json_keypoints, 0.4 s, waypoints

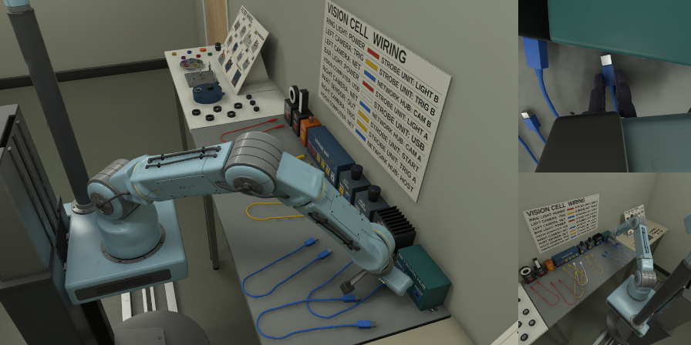R 646 -286 16, 43 16 -89, 35 -94 0, 14. Base. Camera 164 -847 863, 22 76 -61, 96 -29 -1
{"arm": {"points": [595.0, -305.5, 122.4, 640.4, -270.7, 15.6, 652.3, -302.1, 15.7]}, "base": [0.0, 0.0, 0.000]}

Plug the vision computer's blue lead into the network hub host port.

{"arm": {"points": [590.0, -310.2, 135.7, 638.0, -282.2, 28.9, 645.0, -301.0, 29.0]}}
